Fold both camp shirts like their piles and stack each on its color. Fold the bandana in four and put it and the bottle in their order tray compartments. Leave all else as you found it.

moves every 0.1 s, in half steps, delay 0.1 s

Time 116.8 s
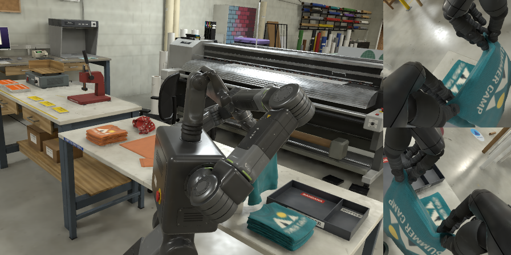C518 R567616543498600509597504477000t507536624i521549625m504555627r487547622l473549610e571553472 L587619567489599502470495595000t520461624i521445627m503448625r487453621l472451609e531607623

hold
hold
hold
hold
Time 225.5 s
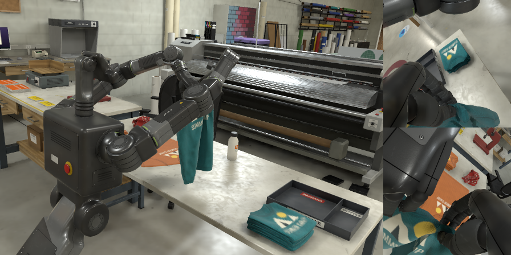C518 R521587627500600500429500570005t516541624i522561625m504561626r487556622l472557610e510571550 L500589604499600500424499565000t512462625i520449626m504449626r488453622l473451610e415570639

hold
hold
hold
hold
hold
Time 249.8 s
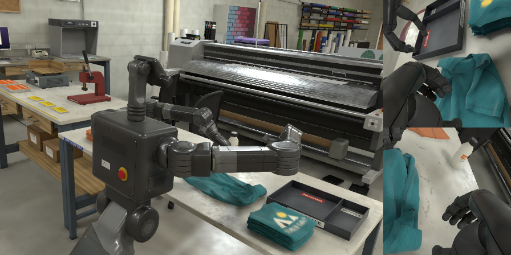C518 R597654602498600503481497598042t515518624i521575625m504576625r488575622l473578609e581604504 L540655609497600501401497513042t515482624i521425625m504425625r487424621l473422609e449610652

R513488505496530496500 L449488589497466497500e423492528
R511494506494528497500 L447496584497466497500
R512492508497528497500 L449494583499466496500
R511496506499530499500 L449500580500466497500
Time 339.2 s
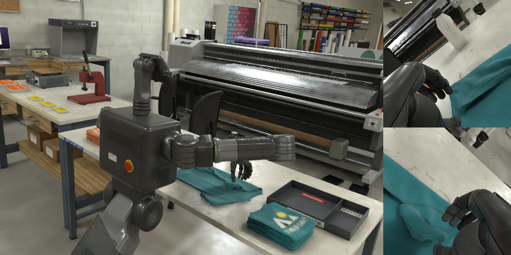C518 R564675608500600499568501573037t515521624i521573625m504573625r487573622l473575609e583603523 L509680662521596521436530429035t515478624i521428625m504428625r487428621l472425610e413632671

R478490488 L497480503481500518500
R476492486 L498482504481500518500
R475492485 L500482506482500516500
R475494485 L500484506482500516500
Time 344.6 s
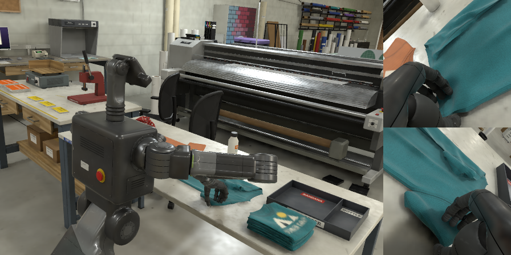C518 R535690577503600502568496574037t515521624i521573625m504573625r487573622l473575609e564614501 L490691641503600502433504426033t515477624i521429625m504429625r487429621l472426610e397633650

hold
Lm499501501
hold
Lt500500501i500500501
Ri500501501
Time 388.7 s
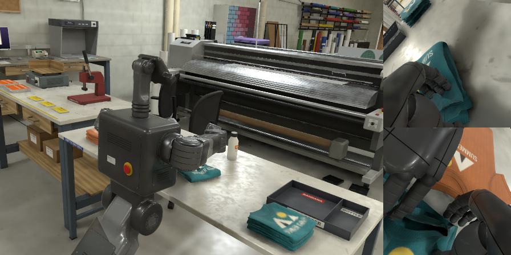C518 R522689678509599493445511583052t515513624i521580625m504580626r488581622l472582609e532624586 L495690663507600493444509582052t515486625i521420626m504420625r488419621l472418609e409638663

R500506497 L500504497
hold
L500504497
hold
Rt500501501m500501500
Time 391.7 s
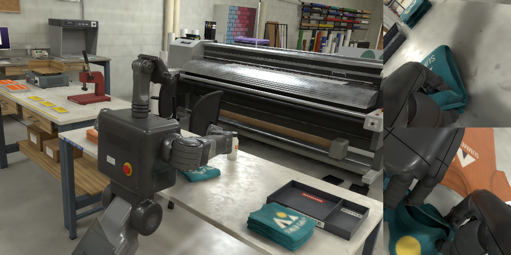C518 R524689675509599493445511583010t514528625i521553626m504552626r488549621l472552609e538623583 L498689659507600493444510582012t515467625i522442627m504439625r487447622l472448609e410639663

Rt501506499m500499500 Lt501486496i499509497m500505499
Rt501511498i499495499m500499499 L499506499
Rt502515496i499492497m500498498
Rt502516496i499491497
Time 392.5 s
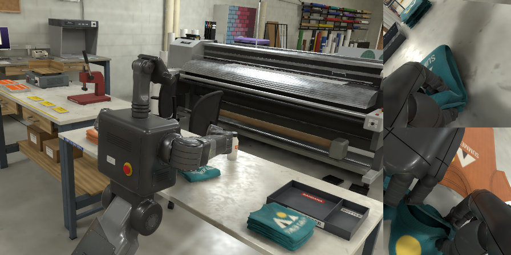C518 R524689675509599493445511583006t514531625i521552626m503552626r488547622l473549609e539623583 L497689659507600493444509582008t515465625i521443626m504441625r487448622l472447609e410639663

R502490496501500501500t505536484i498479490 L500492497t505466483i499520491m501509496
R500482497i499478490m501489495e510504493 L502484496500500503500
R502476496503500503500t505536484i499477490e513502493 L500476494503500503500i494518492r500502499
R499472493503500506500m503488494 L502472493503500503500m500508497
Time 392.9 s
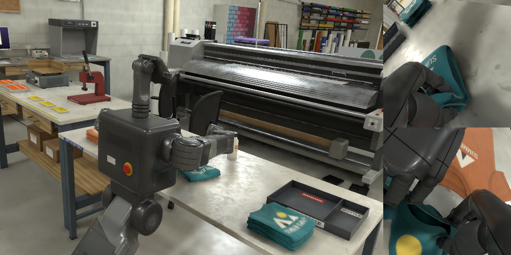C518 R524687675508599493445510583003t514533624i521552626m502551626r488547622l473549609e541623582 L498688659506600493444509582004t514463624i521444626m505443624r487448622l472447609e410638663

R505470490 L502470493504500504500i498520491
R505470490504500504500t505537483m503487494 L503470494t505467484m500509496l500501500
R507470490i498478489 L505470493504500504500
R507472490504500504500 L505472490i495519492
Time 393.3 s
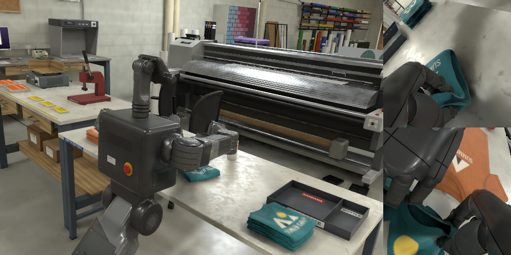C518 R525682674505600495445507583003t514533625i521551626m508552627r488547622l473549609e546621580 L498683659503600495443506582004t515463624i525445626m504443625r487449622l472448609e411635664

R508474488 L508474488504502504500r500502500
R506476486503500503500 L508476488i498521491
R506480486503500503500 L508480488503500503500
R505484490 L505484490
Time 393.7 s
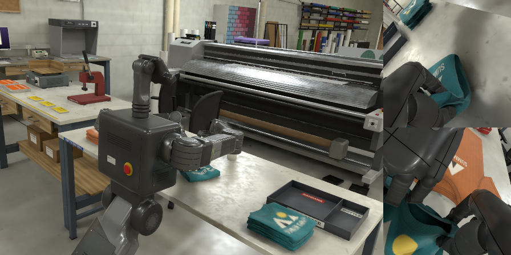C518 R526678672504600497445504583003t515534624i522552626m509552627r488547622l473549609e550620577 L499678657501600497444503583004t512463624i516444626m504444624r487450622l472448609e413634665

R502490493
Li503521491
hold
hold
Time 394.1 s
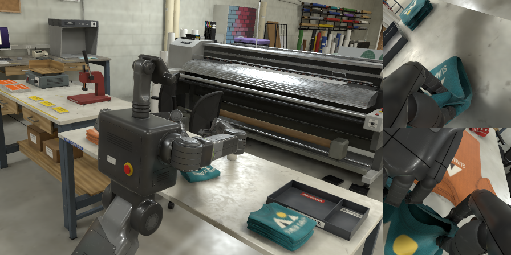C518 R527676671503600498445503583003t515534624i522552626m509552627r488547622l473549609e551619576 L500677656501600498444502582004t514463624i521444626m504444624r487450622l472448609e413633665

Ll500501500
hold
Lm500509497
hold
Lt504466483r501502499
Li495521491m501509496
L500496497t504465483
hold
Ll500501500
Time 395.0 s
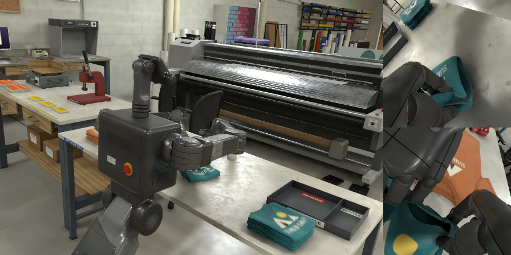C518 R527676671503600498445503583003t515534624i522552626m509552627r488547622l473549609e551619576 L500677656501600498443502582003t516463625i524445626m504445625r488450622l472449609e413633665

Lm501509496r500502500
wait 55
R503490492 L503490492501500501500
R509482486501498501500 L508480485
R515466478 L514468474501498501500
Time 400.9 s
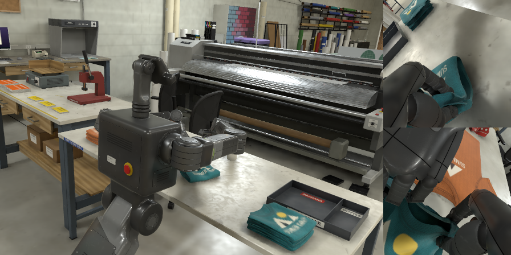C518 R527676671503600498445503583003t515534624i522552626m509552627r488547622l473549609e552619576 L500676656500600498443502582003t516463625i524445626m504445625r487451622l472450609e414633665

R518456472501498501500 L520458468
R522448468501496501500e535470473 L524452461501498501500
R525446466501496501500e535470470 L526448460503498500500e525478507
R527448464501496501500e534474469 L526450460501496501500
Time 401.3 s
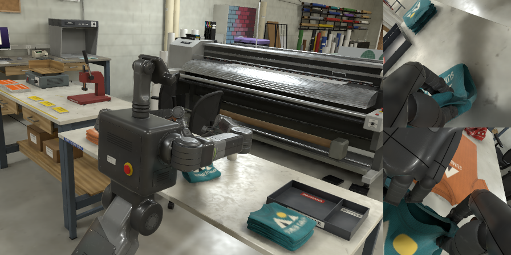C518 R531668666502600499443502582003t515534624i522552626m509552627r488547622l473549609e559614570 L504669650499600499442501582003t516463625i524445626m504445625r487451622l472450609e418631666

R524446464501496501500e531478469 L525448463501496501500
R524450464500496503500e527480470 L527452461501496501500
R525450463500494503500e525478468 L530450462503496500500
R525452463501494501500 L530452459500494500500
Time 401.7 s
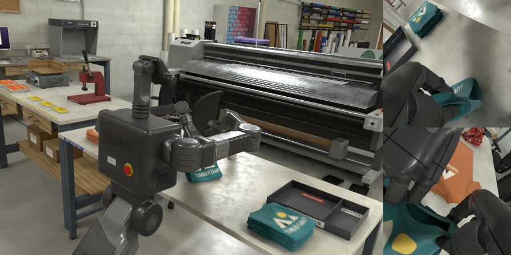C518 R535658660501600500441500581003t515534624i522552626m509552627r488547622l473549609e565609564 L509659643499600500440499580003t516463625i524445626m504445625r487451622l472450609e423626667

R526454460500492500500 L530456456500494500500
R525454463500492500500 L530456456500492500500
R527454464 L530456456500492500500
R527454467500494500500 L530456459500492500500
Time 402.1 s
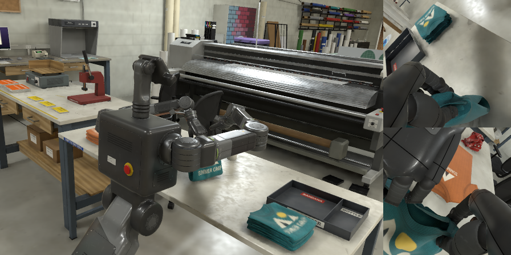C518 R540650653501600501437500578003t515534624i522552626m509552627r488547622l473549609e569606558 L515651636499600500437499577003t516463625i524445626m504445625r487451622l472450609e430623667

R528454466500492500500 L533456459500494500500
R531456466499492501500 L536456459500494500500
R531456466499492501500 L536458459500492500500
R531456466500492500500 L535458462501492499500
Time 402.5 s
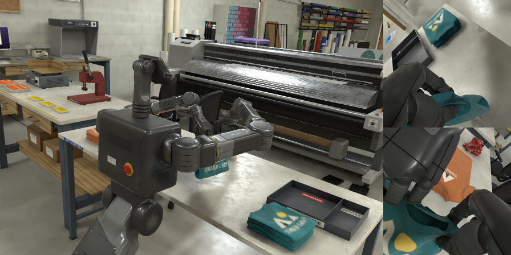C518 R546642647500600500434500575003t515534625i522552626m509552627r488547622l473549609e572604553 L521643628498600500433499575003t515463625i524446626m504445625r487451622l472450609e439619666

R530456467500492500500 L535458462501492499500
R530460467500492500500e508480482 L535458462500492500500
R531460469500492500500 L537458460500492500500
R531460469499492499500 L537460463500492500500
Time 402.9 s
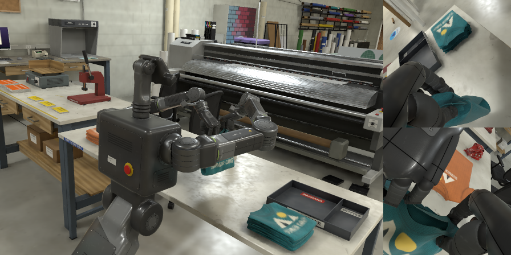C518 R552634641500600501430500571003t516534625i522552626m509552627r488547622l473549609e574600549 L528635621498600500429499571003t515463625i524446626m504445625r487451622l472450609e447613664

R528464471499492499500 L534466463500492500500
R522472477500494500500 L527472470
R516478482500496500500 L518478478500496497500
L508488488
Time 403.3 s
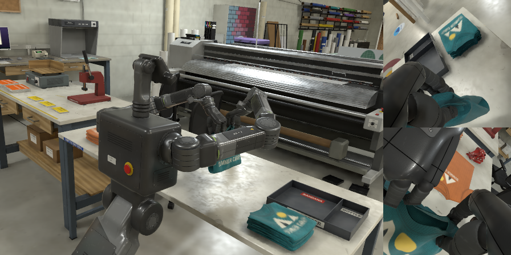C518 R558628636500600501427500568003t516534625i522552626m509552627r488547622l473549609e575598546 L535629615498600500426499568003t515463625i524446626m504445625r487451622l472450609e454609661

hold
L497498500500500500500
L497498500
R499498499
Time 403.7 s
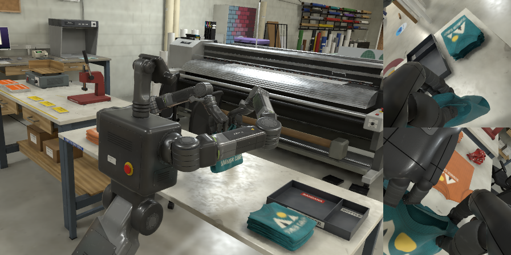C518 R558627636501600500427500568003t516534625i522552626m509552627r488547622l473549609e575598546 L536629614499600500426499567003t515463625i524446626m504445625r487451622l472450609e454609661

hold
hold
R497498500 L497498500
hold
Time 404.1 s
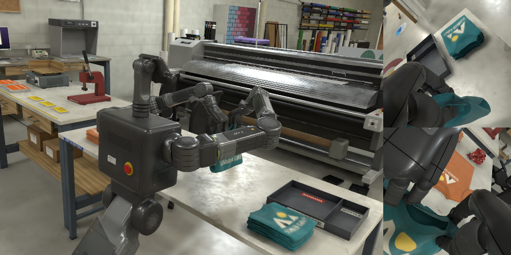C518 R558627636501600500427500568003t516534625i522552626m509552627r488547622l473549609e575598546 L536629614499600500426499567003t515463625i524446626m504445625r487451622l472450609e455609661

hold
hold
hold
hold
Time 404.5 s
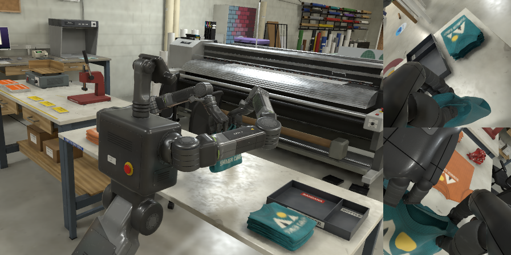C518 R558627636501600500427500568003t516534625i522552626m509552627r488547622l473549609e575598547 L536629614499600500426499567003t515463625i524446626m504445625r487451622l472450609e454609661

hold
hold
hold
hold
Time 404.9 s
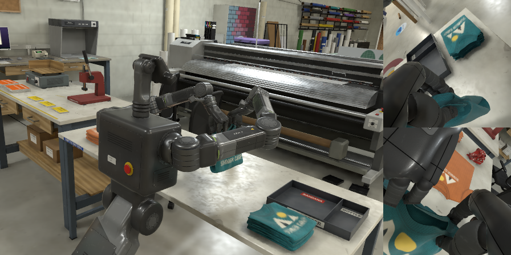C518 R558627636501600500427500568003t516534625i522552626m509552627r488547622l473549609e575598547 L536629614499600500426499567003t515463625i524446626m504445625r487451622l472450609e454609661

hold
hold
hold
hold
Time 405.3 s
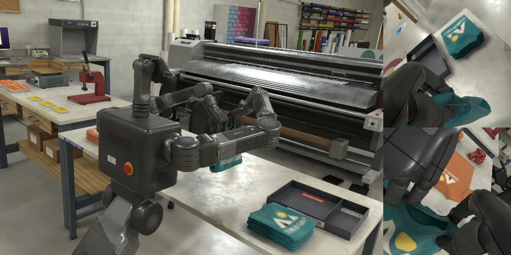C518 R558627636501600500427500568003t516534625i522552626m509552627r488547622l473549609e575598547 L536629614499600500426499567003t515463625i524446626m504445625r487451622l472450609e454609661

hold
hold
hold
hold
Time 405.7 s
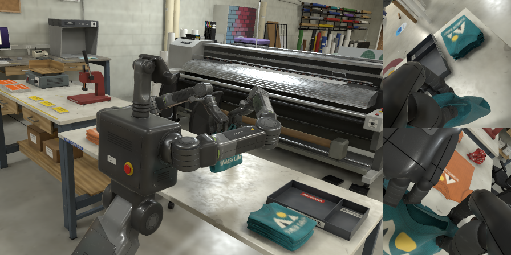C518 R558627636501600500427500568003t516534625i522552626m509552627r488547622l473549609e575598547 L536629614499600500426499567003t515463625i524446626m504445625r487451622l472450609e454609661

hold
hold
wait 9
B500498500
B498492500
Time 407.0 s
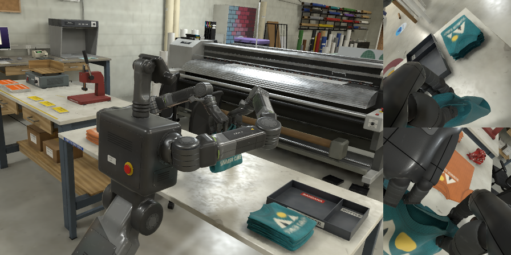C518 R558627636501600500427500568003t516534625i522552626m509552627r488547622l473549609e575598546 L536629614499600500426499567003t515463625i524446626m504445625r487451622l472450609e455609661

B496484500
B493475500
L502496490 B491466500
B488458500
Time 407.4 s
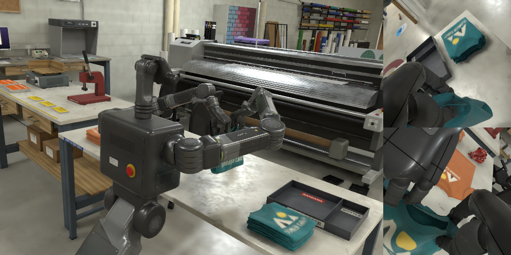C518 R563627628501600500427501568003t516534625i522552626m509552627r488547622l473549609e581598538 L540629607499600500426500567003t515463625i524446626m504445625r487451622l472450609e460609652

B487452500
B485446500
B484441501
B483437501
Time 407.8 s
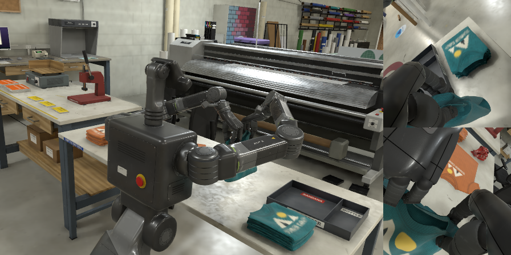C518 R575627609501600500427500568003t516534625i522552626m509552627r488547622l473549609e592598519 L552628587499600500426499567003t515463625i524446626m504445625r487451622l472450609e471609634

B482434500
B482432500
B482432500
B482432501
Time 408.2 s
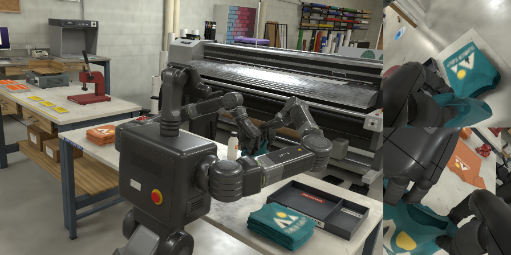C518 R591627584501600500426500568003t516534625i522552626m509552627r488547622l473549609e608598495 L568628563499600500426499567003t515463625i524446626m504445625r487451622l472450609e487609609

B482434500
B483437500
B484442500
B485447501
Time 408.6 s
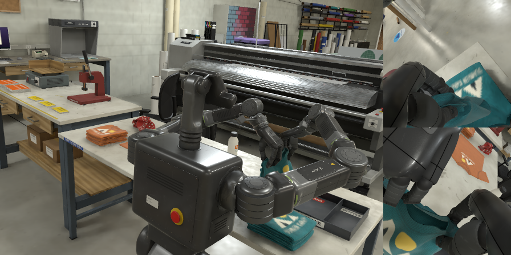C518 R606627561500600501426500568003t516534625i522552626m509552627r488547622l473549609e622598472 L583629539499600500426499567003t515463625i524446626m504445625r487451622l472450609e501609586

B487453500
B489460500
B491467500
B493475500
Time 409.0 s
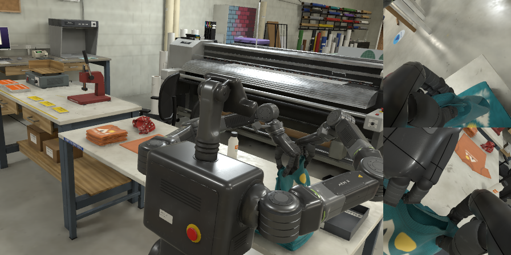C518 R615627546500600501426500568003t516534625i522552626m509552627r488547622l473549609e632598457 L592629524499600500426499567003t515463625i524446626m504445625r487451622l472450609e511609571

B496484500
hold
hold
hold
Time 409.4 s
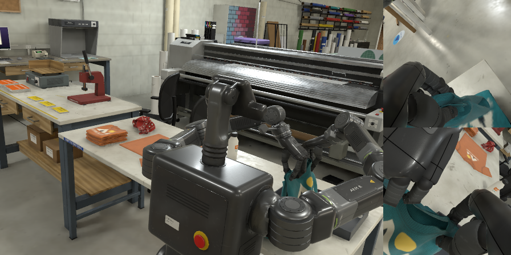C518 R617627543500600500426500568003t516534625i522552626m509552627r488547622l473549609e634598454 L595629521499600500426499567003t515463625i524446626m504445625r487451622l472450609e513609568

hold
hold
hold
hold
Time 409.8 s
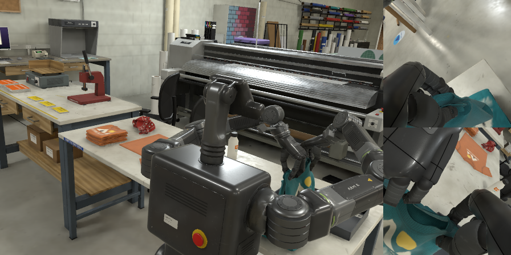C518 R617627543501600500426500568003t516534625i522552626m509552627r488547622l473549609e634598454 L594629521499600500426499567003t515463625i524446626m504445625r487451622l472450609e513609568

hold
hold
hold
hold
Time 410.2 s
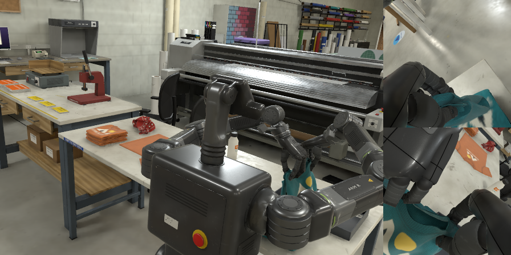C518 R617627543501600500426500568003t516534625i522552626m509552627r488547622l473549609e634598454 L594629521499600500426499567003t515463625i524446626m504445625r487451622l472450609e513609568

hold
hold
hold
hold
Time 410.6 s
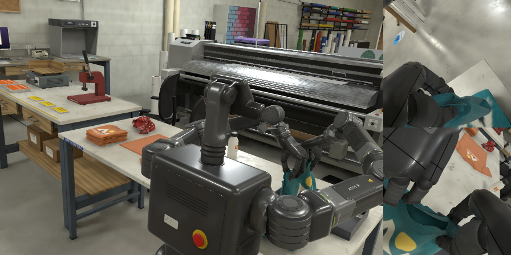C518 R617627543501600500426500568003t516534625i522552626m509552627r488547622l473549609e634598454 L594629521499600500426499567003t515463625i524446626m504445625r487451622l472450609e513609568

hold
hold
hold
hold
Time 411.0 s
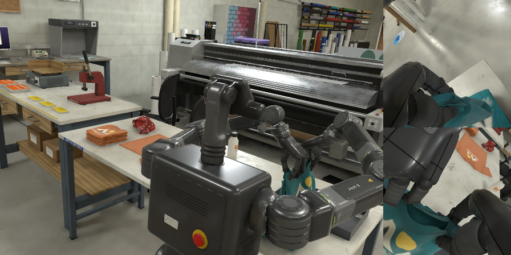C518 R617627543501600500426500568003t516534625i522552626m509552627r488547622l473549609e634598454 L594629521499600500426499567003t515463625i524446626m504445625r487451622l472450609e513609568

hold
hold
hold
hold
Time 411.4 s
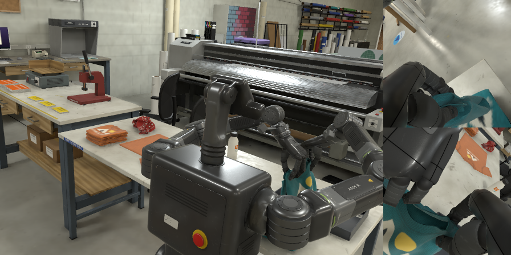C518 R617627543501600500426500568003t516534625i522552626m509552627r488547622l473549609e634598454 L594629521499600500426499567003t515463625i524446626m504445625r487451622l472450609e513609568

hold
hold
hold
hold
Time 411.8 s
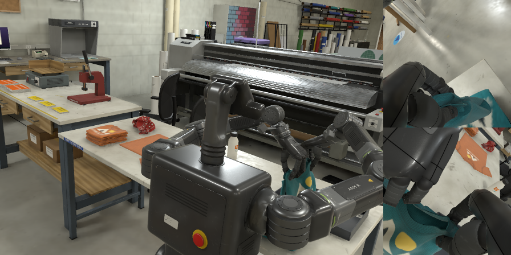C518 R617627543501600500426500568003t516534625i522552626m509552627r488547622l473549609e634598454 L594629521499600500426499567003t515463625i524446626m504445625r487451622l472450609e513609568

hold
hold
hold
hold
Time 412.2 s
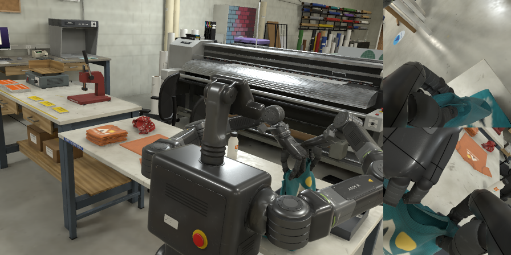C518 R617627543501600500426500568003t516534625i522552626m509552627r488547622l473549609e634598454 L594629521499600500426499567003t515463625i524446626m504445625r487451622l472450609e513609568

hold
hold
hold
R500498492 L500498492
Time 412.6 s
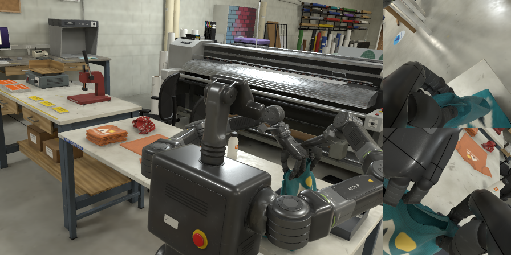C518 R617627543501600500426500568003t516534625i522552626m509552627r488547622l473549609e634598454 L594629521499600500426499567003t515463625i524446626m504445625r487451622l472450609e513609568

R502498485500498500500 L504500483500498500500
R505502473500496500500 L508504471500496500500
R508508468500494500500 L513508464500494500500
R508514468500494500500 L513514461500494500500
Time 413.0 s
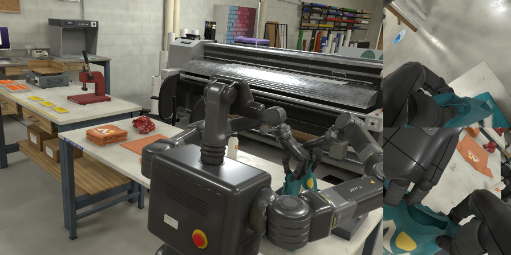C518 R618628539501600501425500566003t516534625i522552626m509552627r488547622l473549609e636599450 L596629517499600500424499565003t515463625i524446626m504445625r487451622l472450609e516609566

R507518472500494500500 L511518468499494499500
R502520482500494500500 L507522478499494499500
R502524490 L503524486
R499530496499496499500 L499530493
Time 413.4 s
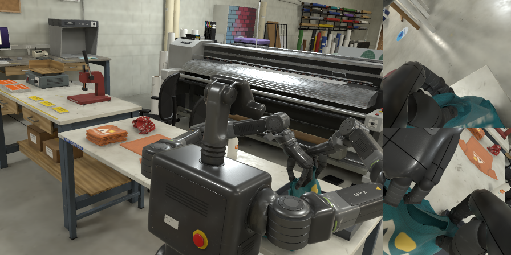C518 R620632535501600501423500563003t516534625i522552626m509552627r488547622l473549609e638602447 L598634512499600499422500562003t515463625i524446626m504445625r487451622l472450609e518611565

R497536497 L497536497
R494536500 L494536503
R493532504500502500500 L493532507
R487528509e498508504 L487526509
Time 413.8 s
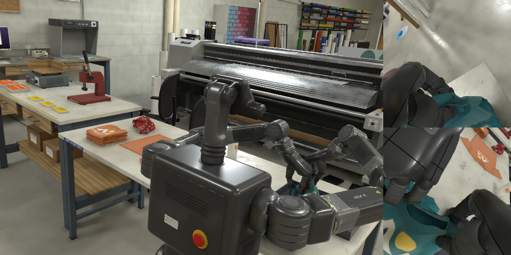C518 R619639535501600500422501563003t516534625i522552626m509552627r488547622l473549609e638606446 L598641512499600499422500562003t515463625i524446626m504445625r487451622l472450609e516615566

R480524513 L480524516
R472520520500502500500 L472522523501502499500
R468520524 L469520526
R471520524 L469520526500502500500
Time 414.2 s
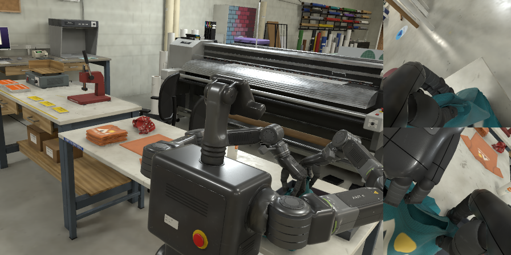C518 R615644539501600500423501564003t516534625i522552626m509552627r488547622l473549609e637607449 L594646516500600500422500563003t515463625i524446626m504445625r487451622l472450609e511619568

R474520522500502500500 L472522523
R477522519 L474524522500502500500e467512511
R478522517 L477526519499502499500e467512509
R478524515499502499500 L477524519499504499500
